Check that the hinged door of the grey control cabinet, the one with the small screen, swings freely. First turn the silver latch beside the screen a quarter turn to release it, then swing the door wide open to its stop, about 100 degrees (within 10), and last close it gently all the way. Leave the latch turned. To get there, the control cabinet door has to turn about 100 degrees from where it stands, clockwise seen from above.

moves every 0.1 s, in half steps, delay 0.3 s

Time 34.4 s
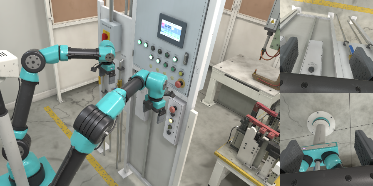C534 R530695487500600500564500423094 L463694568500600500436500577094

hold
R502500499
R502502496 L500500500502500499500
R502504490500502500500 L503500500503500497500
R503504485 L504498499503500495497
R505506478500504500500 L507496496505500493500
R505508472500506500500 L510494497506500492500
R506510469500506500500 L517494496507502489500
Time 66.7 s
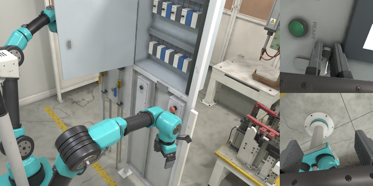C534 R541710435500600500538500408094 L416638583574514434508401487018

L500500503
L500500503
hold
L498500504
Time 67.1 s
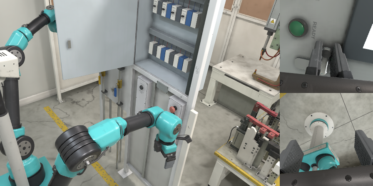C534 R541710435500600500538500408094 L416638584573514433508401487018

hold
hold
L500500503501502502500
L498500504
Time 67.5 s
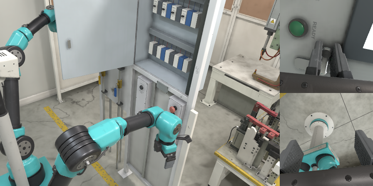C534 R541710435500600500538500408094 L416638584573514433508401487018

L500498500500500500500
L500500500
hold
hold
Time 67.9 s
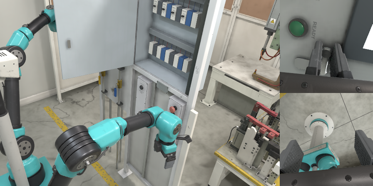C534 R541710435500600500538500408094 L415638584572515432508401487018

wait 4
L500500503
hold
hold
L498500504502500499500
hold
hold
L501500502
L503500497501498502500
L507500489501496502500
L510500481500494500500
L514500476500494500500
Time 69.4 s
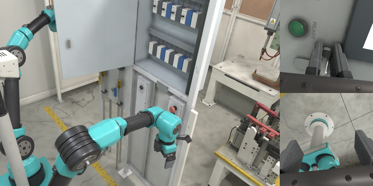C534 R541710435500600500538500408094 L415638584572514432508401487018

L517500473500492500500
L518500472500492500500
L520500471501492502500
L521500469501492502500
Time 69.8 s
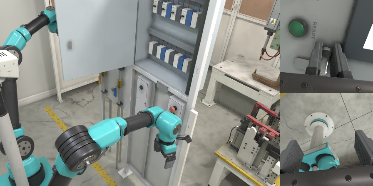C534 R541710435500600500538500408094 L418638580576514436508401487018

L523500468500492500500
L524500470500492500500
L524500470501492502500
L524500472501492502500
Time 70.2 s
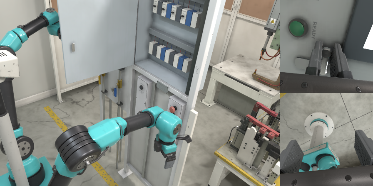C534 R541710435500600500538500408094 L423638574580515442509401488018

L524500472501492502500
L525500471501492502500
L525500471500494503500
L525500471500494503500
